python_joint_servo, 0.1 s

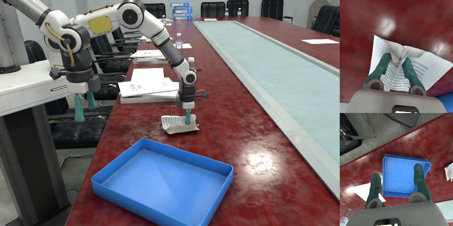R joints -21 26 15 105 -9 50 4, 399 48 231, 0 -1 -100, -59 81 0, 72. L joints 38 65 -11 83 19 34 -8, 376 509 19, 0 0 -100, 77 -63 0, 24. Torso joints 681. Camera 1015 -258 535, -62 65 -44, 72 69 -2
right.servo_j([-0.372, 0.458, 0.259, 1.831, -0.151, 0.876, 0.073])
right.gripper.move(0.072)
left.servo_j([0.661, 1.139, -0.200, 1.444, 0.340, 0.591, -0.147])
left.gripper.move(0.024)
torso.move(0.681)

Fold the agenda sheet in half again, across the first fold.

right.servo_j([-0.373, 0.459, 0.259, 1.829, -0.152, 0.878, 0.074])
left.servo_j([0.654, 1.146, -0.205, 1.443, 0.338, 0.583, -0.141])
left.gripper.move(0.014)
